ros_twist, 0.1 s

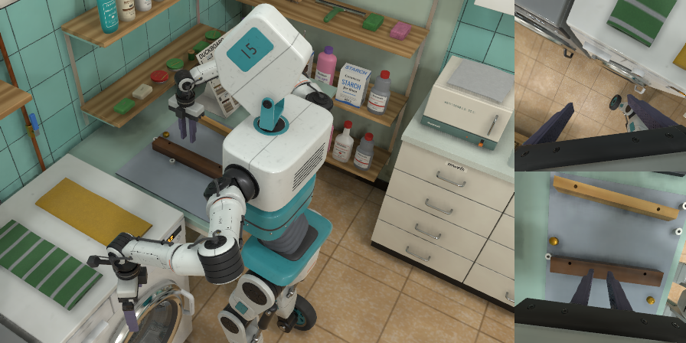R 511 -133 920, -1 0 -100, -100 -6 1, 31. L 150 517 947, 0 0 -100, 64 -77 -1, 128. Base. Camera -519 990 2254, 38 -60 -71, -82 -57 5

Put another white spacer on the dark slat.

right_twist: {linear: {x: 0.097, y: 0.167, z: -0.089}, angular: {x: 0.00, y: 0.00, z: 0.00}}
right_gripper: {position: 0.031}
left_twist: {linear: {x: 0.000, y: 0.000, z: 0.000}, angular: {x: 0.00, y: 0.00, z: 0.00}}
left_gripper: {position: 0.128}
cmd_vel: {linear: {x: 0.000, y: 0.000}, angular: {z: 0.00}}
